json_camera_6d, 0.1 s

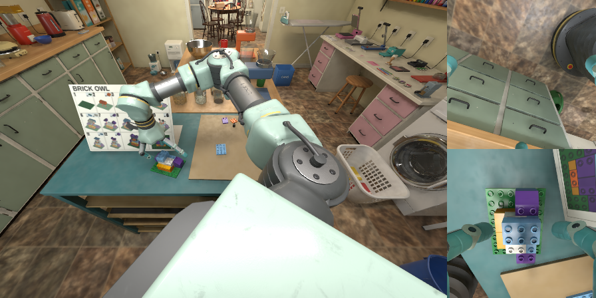R -258 10 619, 0 63 78, 73 -53 43, 118, tips 0 -43 146, 39 23 146, -98 57 126. L -522 391 115, 0 64 77, 59 -62 52, 142, tips 0 82 147, 71 -41 147, -71 -41 147. Base. Head -54 50. Camera 1436, 0 -64 -77
{"right": {"position": [-0.258, 0.010, 0.619], "rotation": [-0.681, -0.568, 0.461, 0.732, -0.530, 0.428], "gripper": 0.118, "thumb": [0.000, -0.043, 0.146], "index": [0.039, 0.023, 0.146], "middle": [-0.098, 0.057, 0.126]}, "left": {"position": [-0.522, 0.391, 0.115], "rotation": [-0.808, -0.452, 0.377, 0.589, -0.620, 0.519], "gripper": 0.142, "thumb": [0.000, 0.082, 0.147], "index": [0.071, -0.041, 0.147], "middle": [-0.071, -0.041, 0.147]}, "base": [0.000, 0.000, 0.000], "head": [-0.941, 0.873]}

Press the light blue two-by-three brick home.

{"right": {"position": [-0.259, 0.008, 0.618], "rotation": [-0.681, -0.565, 0.465, 0.732, -0.526, 0.433], "gripper": 0.118, "thumb": [0.000, -0.043, 0.146], "index": [0.039, 0.023, 0.146], "middle": [-0.098, 0.056, 0.126]}, "left": {"position": [-0.522, 0.391, 0.115], "rotation": [-0.808, -0.452, 0.377, 0.589, -0.620, 0.518], "gripper": 0.142, "thumb": [0.000, 0.082, 0.147], "index": [0.071, -0.041, 0.147], "middle": [-0.071, -0.041, 0.147]}, "base": [0.000, 0.000, 0.000], "head": [-0.941, 0.873]}
